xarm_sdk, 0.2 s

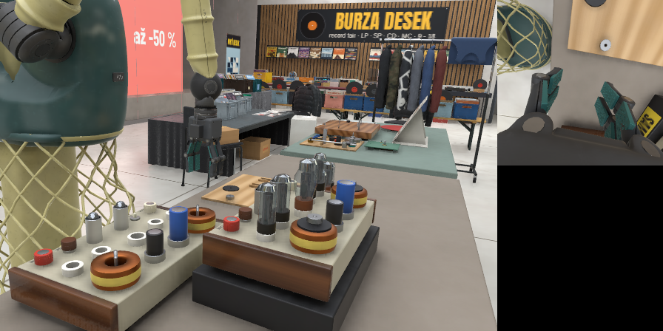R 544 -118 118, -1 -1 -100, 96 -27 0, 69. Base. Camera 941 -1129 409, -25 94 -25, 96 27 4
arm.set_servo_cartesian([543.8, -118.3, 118.1, -179.7, 0.4, 74.5])
arm.set_gripper_position(524)
base.move(0.0, 0.0, 0.0)

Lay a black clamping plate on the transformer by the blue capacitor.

arm.set_servo_cartesian([552.5, -65.2, 110.9, -180.0, 0.2, 72.4])
base.move(0.1, 0.1, 0.0)
